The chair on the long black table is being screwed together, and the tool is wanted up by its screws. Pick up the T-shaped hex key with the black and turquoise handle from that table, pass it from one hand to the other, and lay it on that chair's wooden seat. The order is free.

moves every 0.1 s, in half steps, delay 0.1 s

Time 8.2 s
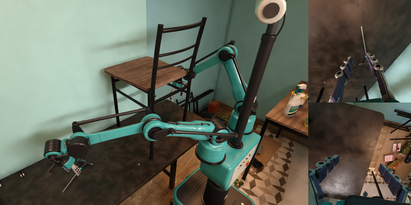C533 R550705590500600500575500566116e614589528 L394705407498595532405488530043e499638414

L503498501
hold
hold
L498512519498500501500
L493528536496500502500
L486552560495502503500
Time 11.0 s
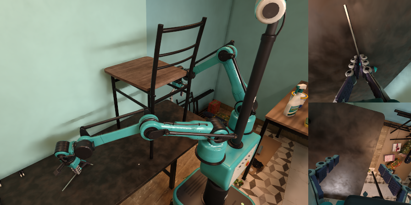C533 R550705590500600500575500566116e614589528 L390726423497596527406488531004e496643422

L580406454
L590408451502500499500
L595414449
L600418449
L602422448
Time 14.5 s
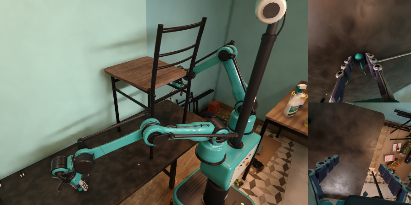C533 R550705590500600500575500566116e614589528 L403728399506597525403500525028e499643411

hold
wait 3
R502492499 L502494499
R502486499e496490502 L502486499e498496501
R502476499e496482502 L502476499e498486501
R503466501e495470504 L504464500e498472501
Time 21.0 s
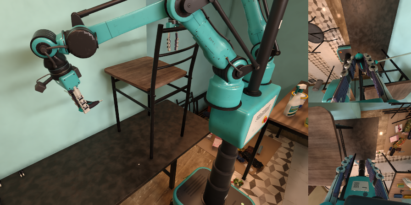C533 R532590568502599484590505543043e613496519 L433597398516597520428498569025e522511416

R449458433488520499500 L574452611502536499500
R448460431488520499500 L571460615502536499500
R448462431488518499500 L568464618502536499500
R446464432488518499500 L566468622502536499500
R445468433488518499500 L562474623502536499500
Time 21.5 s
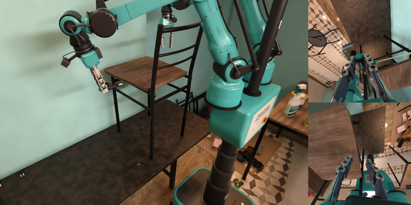C533 R521582554502597475595506530043e610497517 L448588421521597515448498585025e536498428

R444472431486520498500 L560478624502536499500
R443474430486520498500 L556482626503536501500
R445476429488520497500 L556484626503536501500
R445476429488518499500 L556486629503536501500
R445478429488518499500 L556486629502536499500
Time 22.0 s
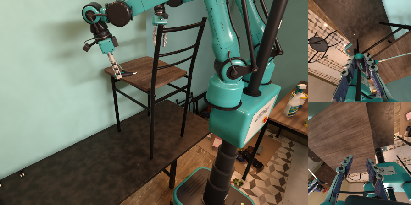C533 R508576540500594467599505516043e604500515 L460584446524597509472498596025e547493436

R443480430488518499500 L552488630502536499500
R441484430488520499500 L550490631502536499500
R441486430488520499500 L550494631503536501500
R444488431488520499500 L548494627504534500500
R452490441488516499500 L543496610504530500500
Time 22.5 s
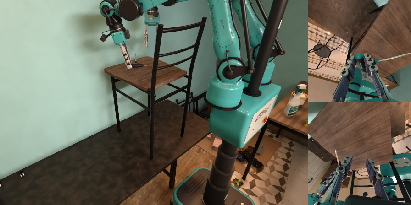C533 R495573525497592460600504502043e598504513 L470583473525597503498498600025e552491443

R465492453491512500500 L533496586502522499500
R479494470 L522496552502514499500
hold
R499496494498502501500
hold
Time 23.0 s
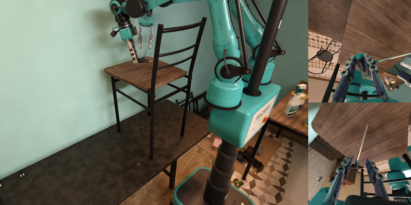C533 R488572517495589456600503494043e594507512 L476583490526597500513497599025e553491448

hold
L503496501
hold
hold
R507496501 L503496501
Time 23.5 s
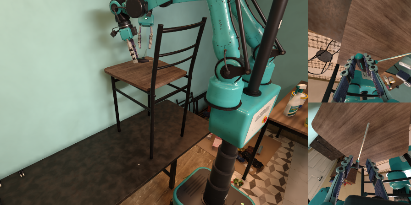C533 R487572516494589455600503493043e593507512 L476583490526597500513496599025e553491448

hold
hold
hold
hold
R499514489
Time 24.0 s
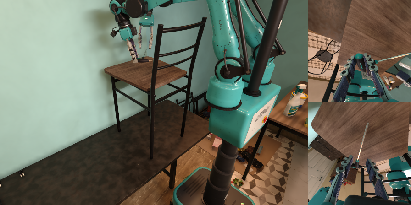C533 R488572517494589455600503493043e594506512 L475583490526597500513496599025e553491448

R497530479
R495544471502500499500
R498546472
R499538478
R501528484
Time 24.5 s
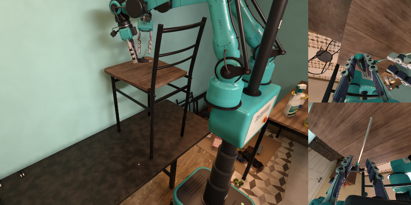C533 R487580512495589456600503493043e593507511 L475583490526597500513496599025e553491448

hold
R505504496
hold
R504498500500500500460
R504498500500500500460
R504496500500500500460
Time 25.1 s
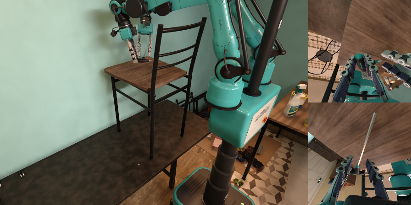C533 R486583511495590456600503493043e592508510 L475583490526597500513496599025e553491448

hold
R504496500500500500473
hold
hold
hold
hold
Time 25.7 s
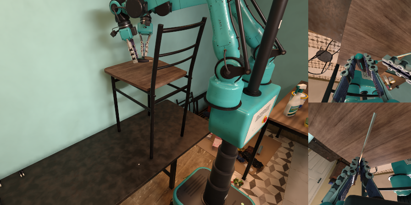C533 R486583511495590456600503493004e592508510 L475583490526597500513496599025e553491448

hold
L504496500500500500532
hold
hold
hold
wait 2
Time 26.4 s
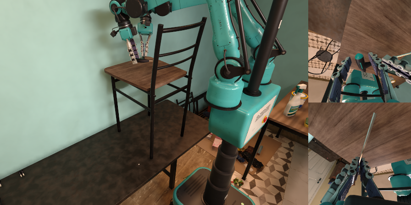C533 R486583511495590456600502493004e592508510 L476583490526597500513496599057e553491448

R505504502 L499482498
R510522507498502501500 L493458499
R514546516498506501500 L484424499
R521568526498508501500 L476392500
R522576527497508499500 L473384499
R516574521497508499500 L478394499
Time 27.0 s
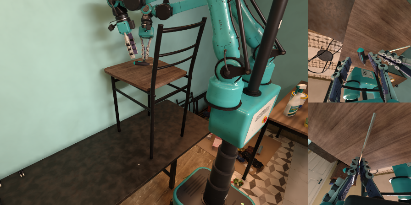C533 R488589513493589455600503491004e592508511 L473573490526597500513496599057e553491448

R510560511 L484424499
R506546504 L493456499
R504532500
R504522500
R504512500
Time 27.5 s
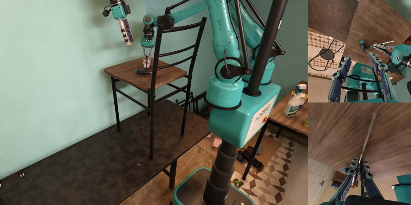C533 R489602516492589455599502487004e590510513 L469559490526597500513496599057e552492448

hold
hold
hold
R504496500
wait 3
R504496500500500500530
hold
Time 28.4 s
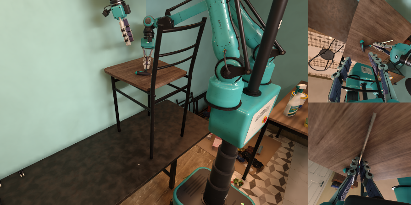C533 R490604516492589455599502487004e589511513 L469559490526597500513496599057e552492448

hold
R504498498
hold
R503486501
R504468503
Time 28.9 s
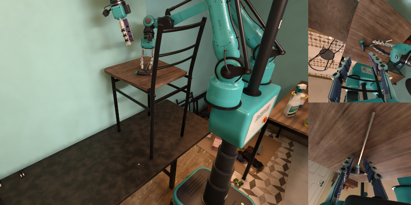C533 R490604516492589455599502487036e589511513 L469559490526597500513496599057e552492448

R505440511
R508416518
R511400528
R512396536
R511406539
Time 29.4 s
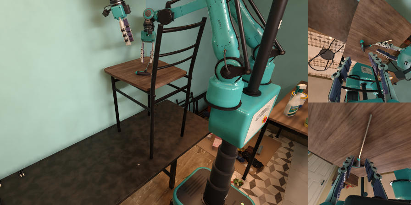C533 R490592518493589455599502488036e592508513 L469559490526597500513496599057e552492448

R510420535
R507446523
R506470513
hold
hold
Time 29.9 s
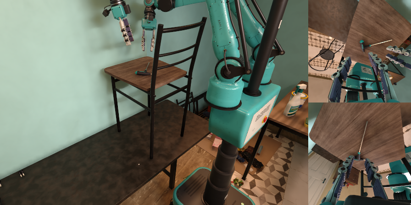C533 R491578525492589455599502488036e595506515 L469559490526597500513496599057e552492448

hold
hold
hold
hold
hold
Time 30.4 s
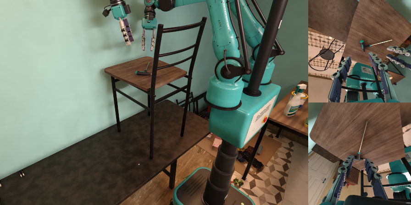C533 R491578525492589455599502487036e595506515 L469559490526597500513496599057e552492448

hold
hold
hold
hold
hold
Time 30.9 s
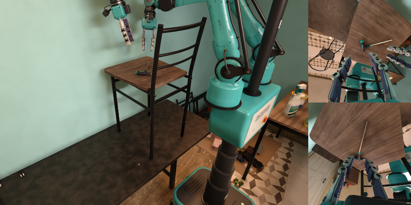C533 R491578525492589455599502487036e595506515 L469559490526597500513496599057e552492448

done
